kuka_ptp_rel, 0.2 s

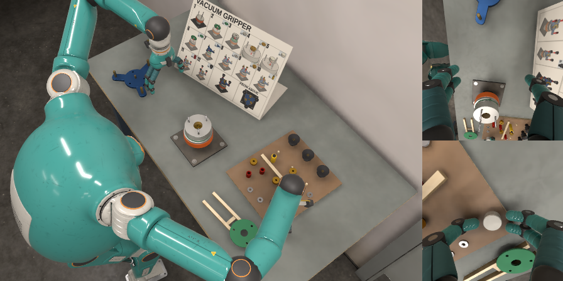R joints 91 90 -75 103 -83 79 -28, 482 -378 14, 0 0 -100, -47 -89 0, 41, tips 0 -30 130, 12 28 130, -12 28 130. L joints 125 81 -78 126 -65 91 83, 378 194 171, 0 0 -100, 98 17 0, 116, tips 0 67 145, 12 -66 147, -12 -66 146. Torso joints 419. Base. Camera 63 -672 1284, 25 44 -86, 87 -50 0

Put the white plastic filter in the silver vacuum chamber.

R: GRIP(29.9)
R: SET_thumb({thumb_x 0.0, thumb_y 7.0, thumb_z -1.0})
R: SET_index({index_x 0.0, index_y -4.1, index_z 0.1})
R: SET_middle({middle_x 0.0, middle_y -4.8, middle_z 0.1})
L: GRIP(115.7)
